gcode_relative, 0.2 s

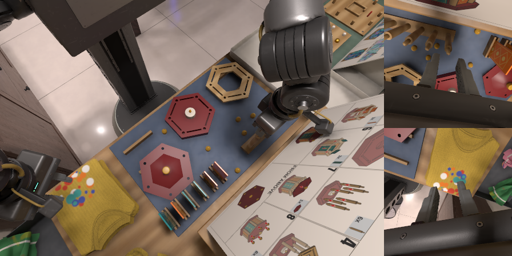R 441 -380 240, 0 0 -100, 57 -82 0, 31. L 646 85 197, -1 0 -100, 0 -100 0, 28. Base. Camera 666 -186 703, -28 23 -93, 67 74 -1

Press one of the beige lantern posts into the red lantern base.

T2 G91 G1 X1.1 Y-0.5 Z-10.0
